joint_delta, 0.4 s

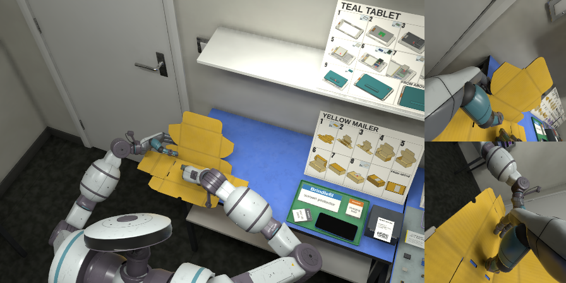R joints 91 38 -59 122 50 -61 -25, 703 29 825, 60 2 -80, 4 100 6, 69, tips 21 13 154, 30 103 155, 6 103 154. L joints 59 36 -11 103 86 -59 60, 782 160 867, -6 -99 -15, -95 0 32, 45, tips 21 -25 153, 30 -90 155, 5 -90 154. Torso joints 280. Base. Camera -277 -493 2487, 56 25 -79, 34 -94 -6

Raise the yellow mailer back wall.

R494501499495501509497498t508501500i501499500m500500500 L527510478489483467582499t500500500i500500500m500500500 B500500500
